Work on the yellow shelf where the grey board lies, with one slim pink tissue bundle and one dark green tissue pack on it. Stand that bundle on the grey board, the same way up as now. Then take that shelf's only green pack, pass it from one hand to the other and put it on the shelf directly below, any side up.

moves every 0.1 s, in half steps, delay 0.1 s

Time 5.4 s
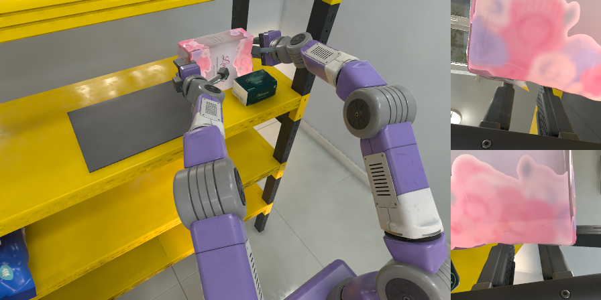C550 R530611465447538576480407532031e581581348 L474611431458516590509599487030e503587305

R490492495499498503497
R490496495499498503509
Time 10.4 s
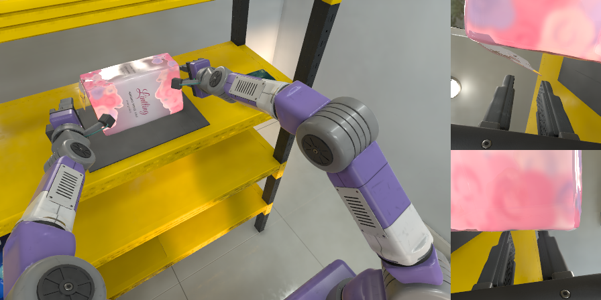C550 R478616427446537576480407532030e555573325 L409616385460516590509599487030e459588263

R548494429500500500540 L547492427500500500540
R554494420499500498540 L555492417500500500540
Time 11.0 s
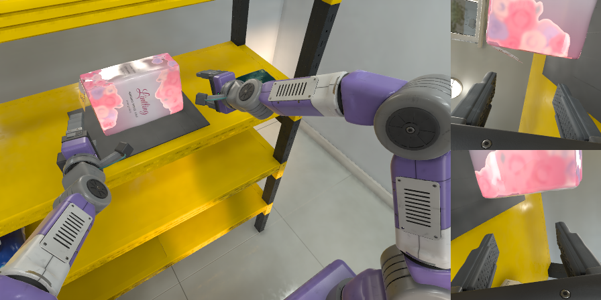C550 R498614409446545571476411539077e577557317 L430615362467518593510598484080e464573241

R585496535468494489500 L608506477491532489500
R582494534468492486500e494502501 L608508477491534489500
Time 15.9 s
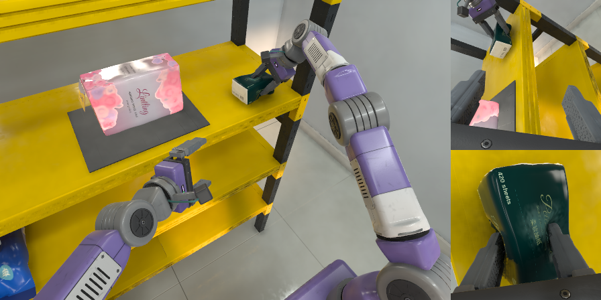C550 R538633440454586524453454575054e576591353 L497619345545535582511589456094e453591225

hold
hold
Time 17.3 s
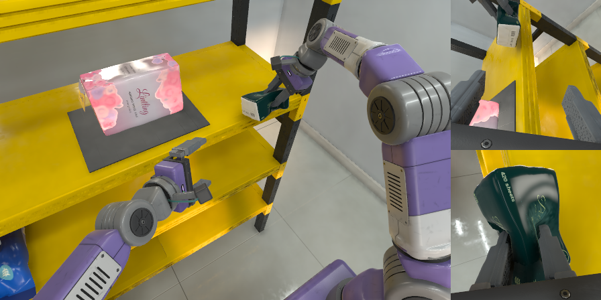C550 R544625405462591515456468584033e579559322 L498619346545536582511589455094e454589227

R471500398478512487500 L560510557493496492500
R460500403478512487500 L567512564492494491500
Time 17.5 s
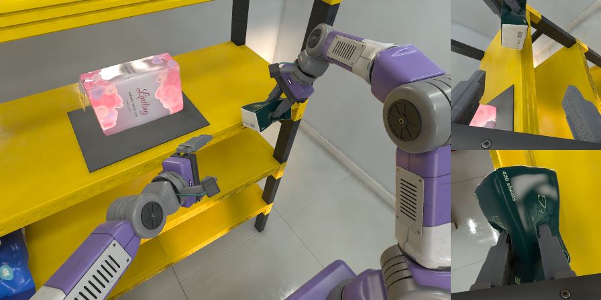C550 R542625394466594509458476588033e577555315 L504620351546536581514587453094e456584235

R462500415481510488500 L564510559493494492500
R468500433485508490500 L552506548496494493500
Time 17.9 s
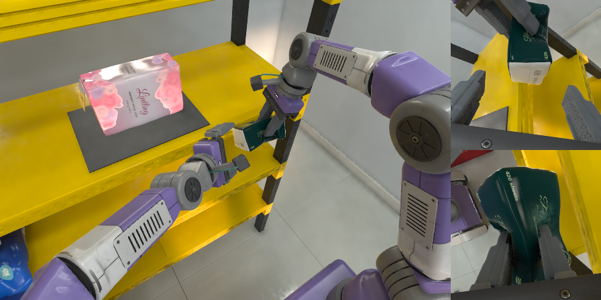C550 R535625377474596500463490592033e574554308 L517622363545537581520584450094e463576250

hold
hold
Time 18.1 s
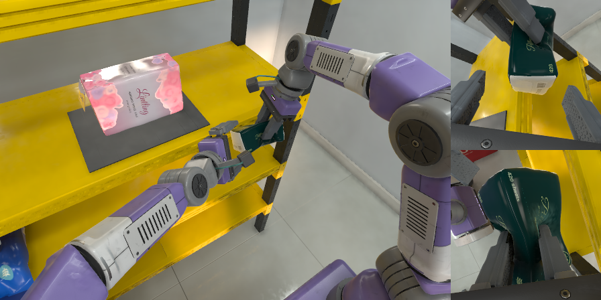C550 R534625376474597499464492593033e574554308 L517622363544538581521584450094e463576250

hold
R500500500
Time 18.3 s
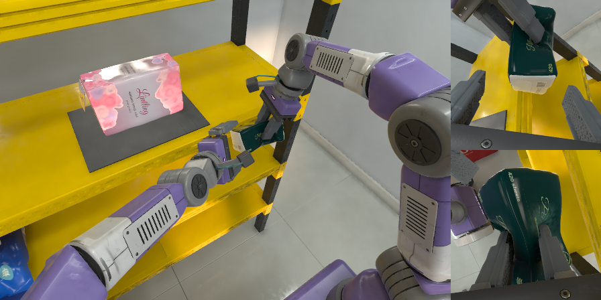C550 R534625376474597499464492593033e574554308 L517622363544538581521584450094e463576250

hold
L502502503
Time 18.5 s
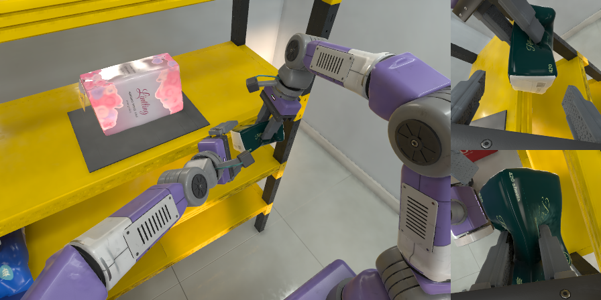C550 R534625376474597499464491593033e574554308 L517622363544538581521584450094e463576250

L512510520
L524520539
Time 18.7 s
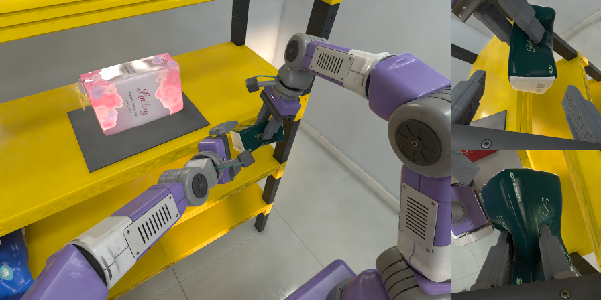C550 R534625376474597499464491593033e574554308 L518623365544538581521584450094e463576252

L528524546
L526522543
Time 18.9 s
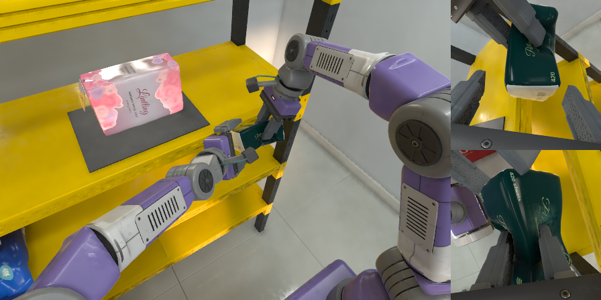C550 R534625377474597499464491593033e574554308 L521625370545538581521584450094e465576259

L523518538
L518516533
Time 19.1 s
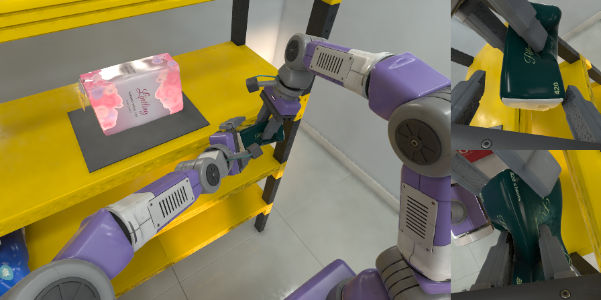C550 R534625376474597499464491593033e574554308 L523627374545538581521584450094e467577264

L511510522
hold
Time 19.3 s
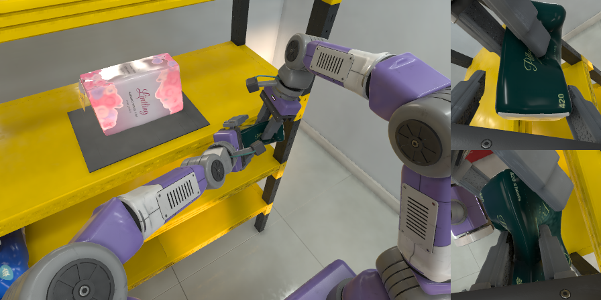C550 R534625377474597499464491593033e574554308 L525629377545538581521584450094e468577267

hold
hold
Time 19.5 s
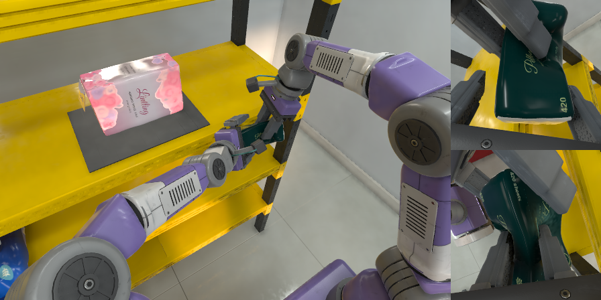C550 R534625376474597499464491593033e574554308 L525629377545538581521584450094e468577267

hold
L500500500498502501500
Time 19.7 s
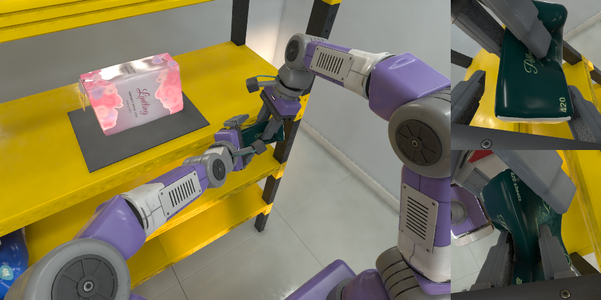C550 R534625376474597499464491593033e574554308 L525629377544538581521584450094e468577267

hold
L500500500500500500460
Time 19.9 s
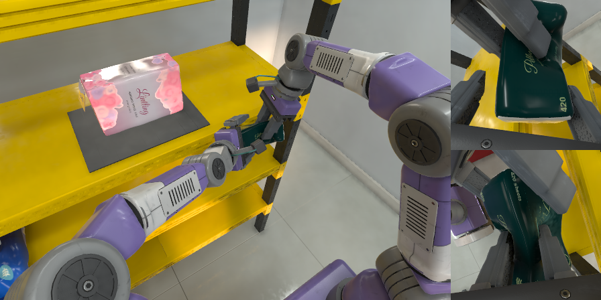C550 R534625377474597499464491593033e574554308 L525629377545538581520584449094e468577267

L500500500502500499460
L500500500500500500460
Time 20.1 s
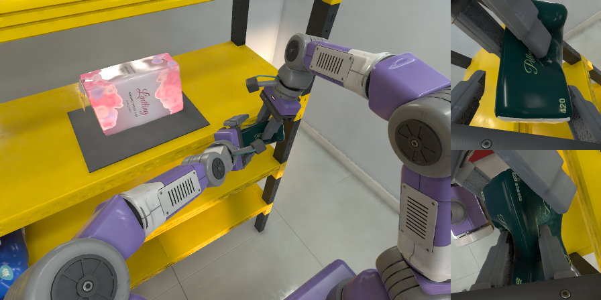C550 R534625376474597499464491593033e574554308 L525629377545538581521584449094e468578267

hold
L502500499500500500460
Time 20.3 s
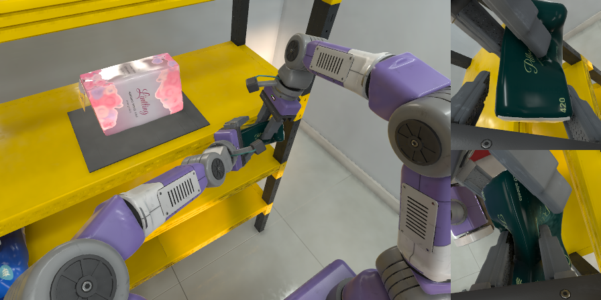C550 R534625377474597499464491593033e574554308 L525629377545538581520584449070e468577267

L502500499500500500462
L500498500
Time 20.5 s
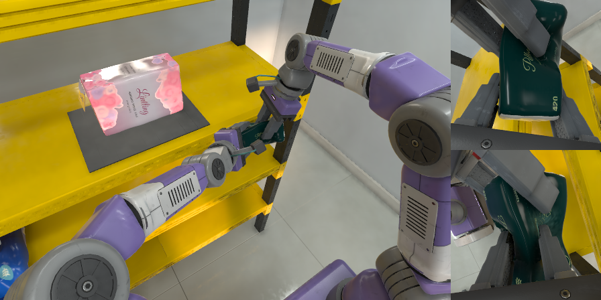C550 R534625377474597499464491593033e574554308 L525629377545538581520584449056e468577267

hold
hold
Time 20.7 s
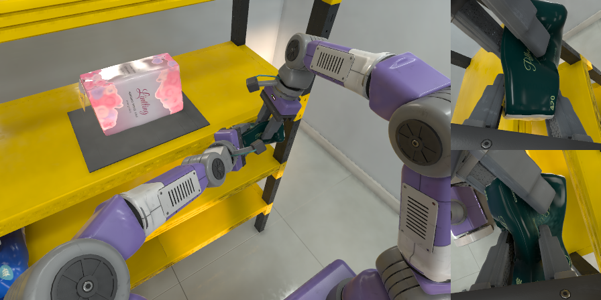C550 R534625376474597499464491593033e574554308 L525629377545538581520584449037e468577267

hold
hold
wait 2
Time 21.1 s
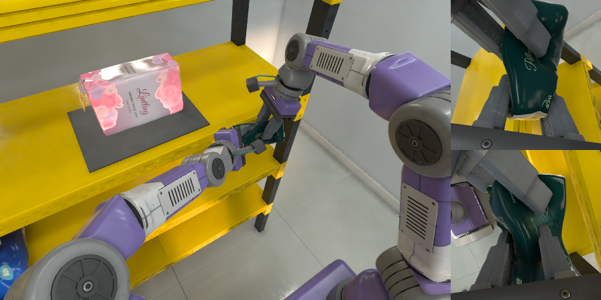C550 R534625376474597499464491593033e574554308 L525629377545538581520584449036e468577267

hold
hold
hold
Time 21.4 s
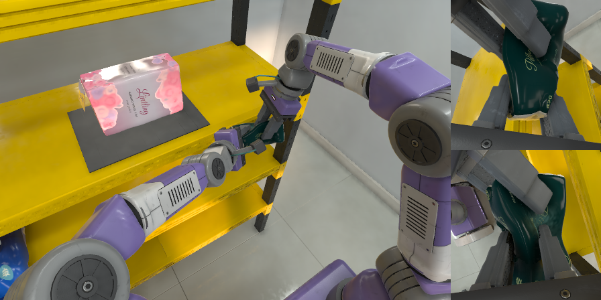C550 R534625376474597499464491593033e574554308 L525629377545538581520584449036e468577267

R500502500500500500540
R500502500500500500540
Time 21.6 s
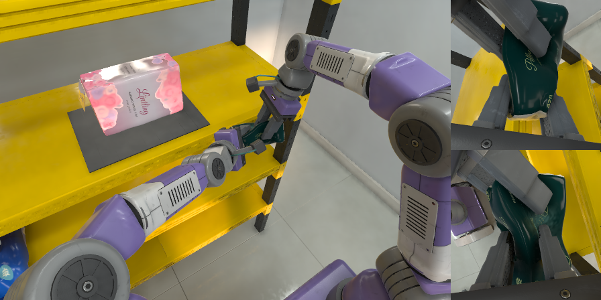C550 R534625376474597499464491593033e574554308 L525629377545538581520584449036e468577267

R500500500500500500540
R500500500500500500540
R500500500500500500540
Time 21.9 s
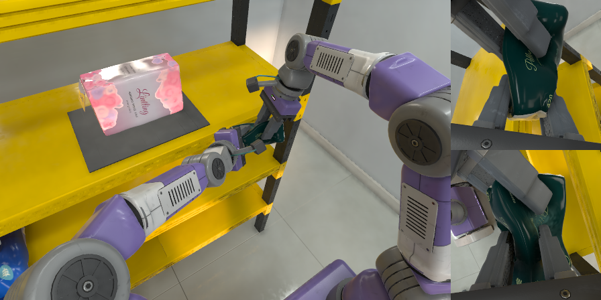C550 R534625376474596499463491593041e574554308 L525629377545538581520584449036e468577267

R500500500500500500540
R500500500500500500530
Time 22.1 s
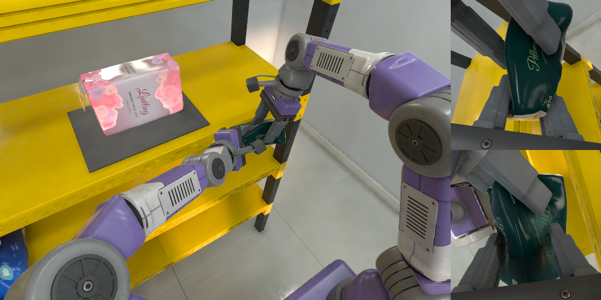C550 R534625376474596498464492593071e574554308 L525629377545538581520584449036e468577267

L500500500
hold
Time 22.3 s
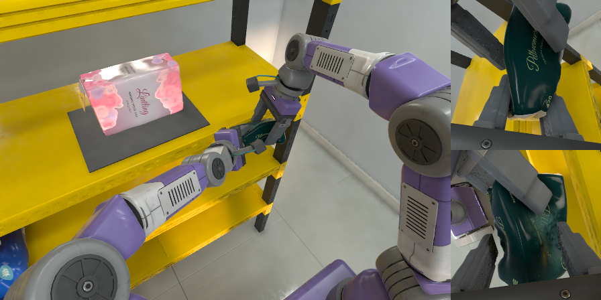C550 R534625376474596498464492593073e574554308 L525629377545538581520584449036e468577267

hold
hold
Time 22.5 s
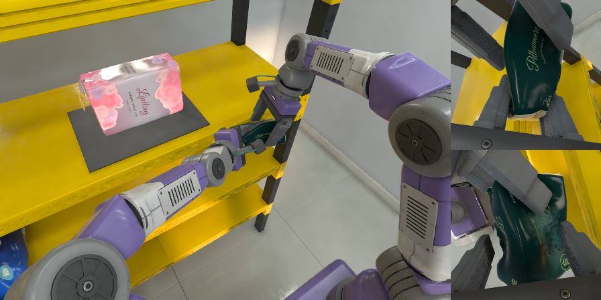C550 R534625376474596498464492593094e574554308 L525629377545538581520584449036e468577267

hold
R502494499
